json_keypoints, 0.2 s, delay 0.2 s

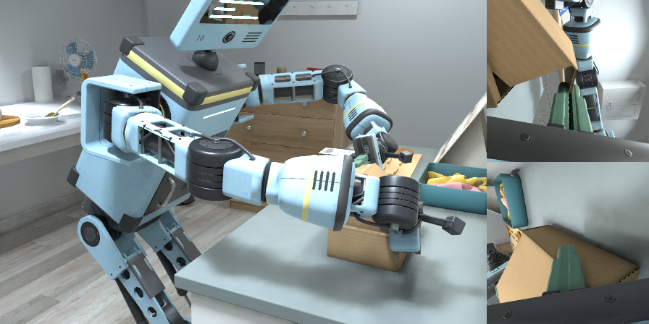R 694 -173 63, 6 82 -57, 17 -57 -80, 0. L 545 -18 138, -6 -100 0, -29 1 96, 2. Base. Camera 780 -1100 447, -42 87 -27, 90 44 1
{"right": {"points": [686.4, -271.0, 132.0, 692.0, -167.1, 71.4, 695.3, -178.6, 55.4]}, "left": {"points": [552.1, 101.8, 138.9, 541.8, -17.8, 148.9, 548.1, -18.1, 127.9]}, "base": [0.0, 0.0, 0.000]}

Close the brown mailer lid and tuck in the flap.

{"right": {"points": [686.3, -271.0, 131.9, 691.6, -166.0, 72.8, 695.6, -179.6, 53.8]}, "left": {"points": [551.9, 101.8, 138.8, 540.2, -17.8, 153.8, 549.4, -18.2, 122.8]}}
